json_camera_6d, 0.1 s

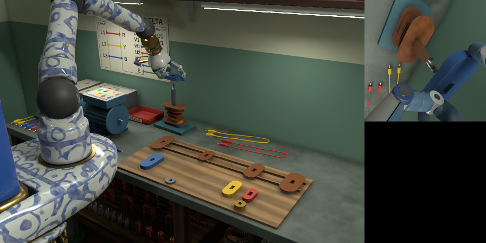R -58 -168 1587, 31 68 67, 56 -70 44, 92, tips 0 29 102, 59 30 146, -59 31 146. Base. Camera 693, -3 -92 -39
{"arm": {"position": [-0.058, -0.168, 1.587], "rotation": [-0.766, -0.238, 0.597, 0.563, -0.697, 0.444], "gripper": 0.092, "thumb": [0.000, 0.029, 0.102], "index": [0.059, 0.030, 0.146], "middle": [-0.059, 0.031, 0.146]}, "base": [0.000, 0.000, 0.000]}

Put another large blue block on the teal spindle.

{"arm": {"position": [-0.058, -0.156, 1.592], "rotation": [-0.767, -0.238, 0.597, 0.562, -0.698, 0.444], "gripper": 0.076, "thumb": [0.000, 0.029, 0.102], "index": [0.042, 0.027, 0.147], "middle": [-0.043, 0.029, 0.147]}, "base": [0.000, 0.000, 0.000]}
